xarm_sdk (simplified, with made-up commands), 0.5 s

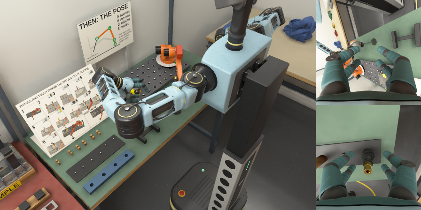R 343 -420 911, 0 0 -100, -9 -100 0, 62, tips 19 -38 131, 19 40 132, -19 40 132, -19 -40 132. L 334 249 1130, -31 -67 -67, 23 63 -74, 38, tips 18 27 131, 19 -27 131, -19 -27 131, -19 27 131. Base. Camera -360 886 1987, 48 -52 -70, -74 -68 -1
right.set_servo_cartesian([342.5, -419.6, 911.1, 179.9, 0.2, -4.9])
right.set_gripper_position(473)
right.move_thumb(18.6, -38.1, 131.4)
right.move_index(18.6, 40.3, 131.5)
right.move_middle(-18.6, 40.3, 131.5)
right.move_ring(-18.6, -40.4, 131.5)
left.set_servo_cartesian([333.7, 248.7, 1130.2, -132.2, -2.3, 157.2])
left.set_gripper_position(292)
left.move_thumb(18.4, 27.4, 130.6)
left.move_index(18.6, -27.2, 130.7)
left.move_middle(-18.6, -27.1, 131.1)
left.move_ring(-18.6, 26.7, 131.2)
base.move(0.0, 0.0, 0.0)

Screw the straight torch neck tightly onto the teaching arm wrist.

right.set_servo_cartesian([342.1, -420.1, 882.3, 180.0, 0.2, -1.4])
right.set_gripper_position(302)
right.move_thumb(18.6, -25.3, 130.0)
right.move_index(18.6, 25.9, 130.1)
right.move_middle(-18.6, 25.9, 130.1)
right.move_ring(-18.6, -25.9, 130.1)
left.set_servo_cartesian([334.0, 248.5, 1130.1, -132.1, -2.4, 157.1])
left.set_gripper_position(293)
left.move_thumb(18.4, 27.3, 130.6)
left.move_index(18.6, -27.5, 130.7)
left.move_middle(-18.6, -27.0, 131.1)
left.move_ring(-18.6, 26.2, 131.2)
